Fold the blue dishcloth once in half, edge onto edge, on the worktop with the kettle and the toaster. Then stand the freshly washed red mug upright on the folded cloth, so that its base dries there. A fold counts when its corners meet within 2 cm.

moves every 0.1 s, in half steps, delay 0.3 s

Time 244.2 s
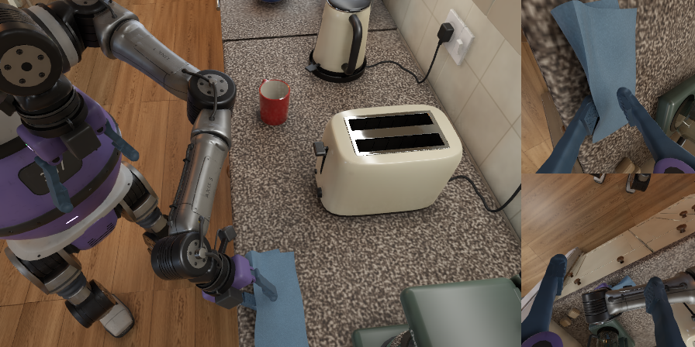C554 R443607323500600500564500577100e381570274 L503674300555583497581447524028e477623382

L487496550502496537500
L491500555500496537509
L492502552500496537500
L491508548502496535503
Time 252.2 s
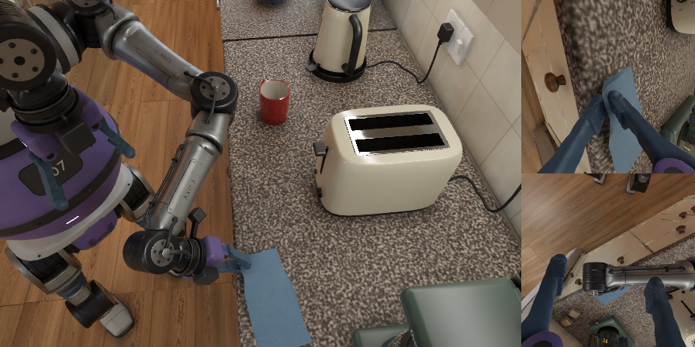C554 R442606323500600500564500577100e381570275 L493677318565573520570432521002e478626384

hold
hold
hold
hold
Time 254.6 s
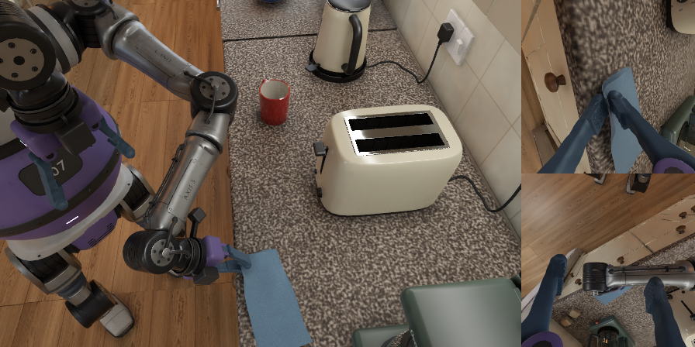C554 R442606323500600500564500577100e381570275 L493677318565573520570432521002e478626384

hold
hold
hold
hold
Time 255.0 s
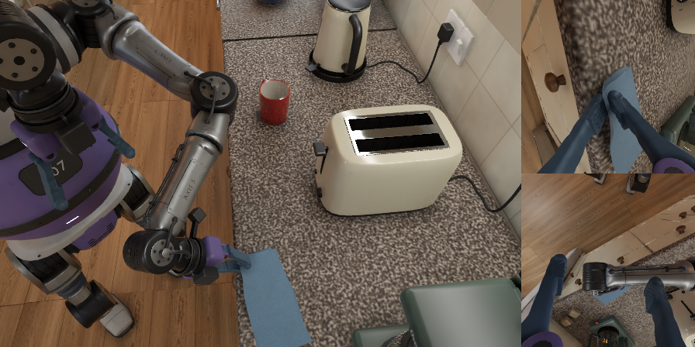C554 R442606323500600500564500577100e381570275 L493677318565573520570432521002e478626384

hold
hold
hold
hold
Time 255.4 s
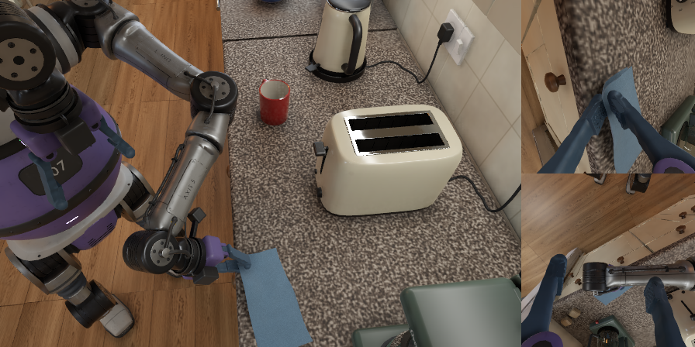C554 R442606323500600500564500577100e381570275 L493677318565573520570432521002e478626384

hold
hold
hold
hold
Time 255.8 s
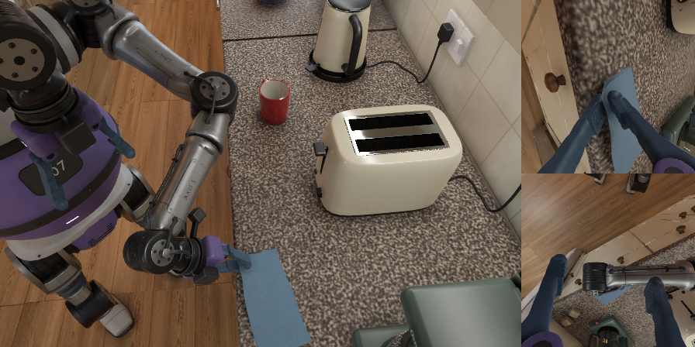C554 R442606323500600500564500577100e381570275 L493677318565573520570432521002e478626384

hold
hold
hold
hold
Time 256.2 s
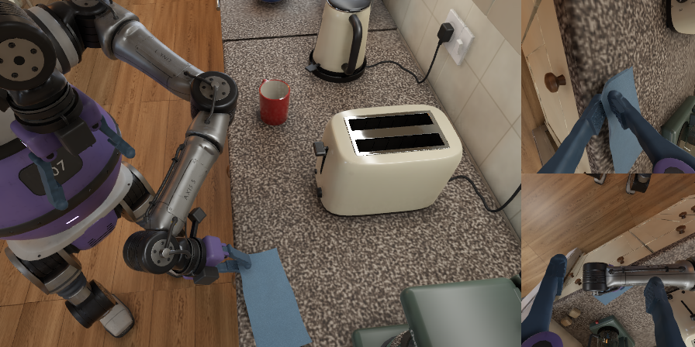C554 R442606323500600500564500577100e381570275 L493677318565573520570432521002e478626384

hold
hold
hold
hold
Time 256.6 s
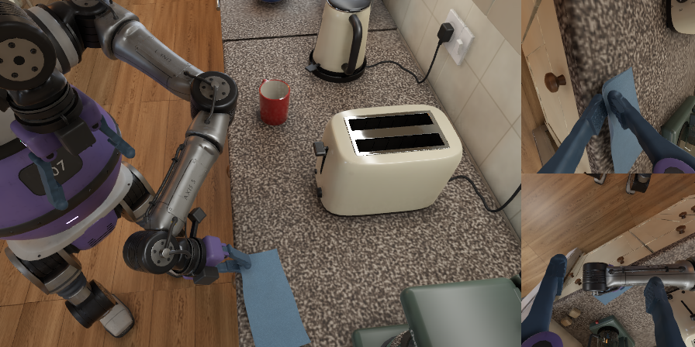C554 R442606323500600500564500577100e381570275 L493677318565573520570432521002e478626384

hold
hold
hold
hold
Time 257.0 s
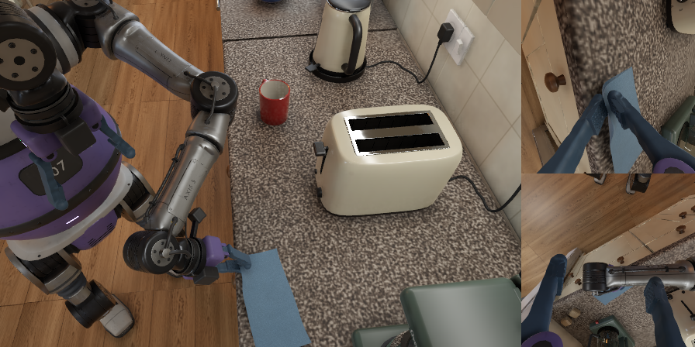C554 R442606323500600500564500577100e381570275 L493677318565573520570432521002e478626384

hold
hold
hold
hold
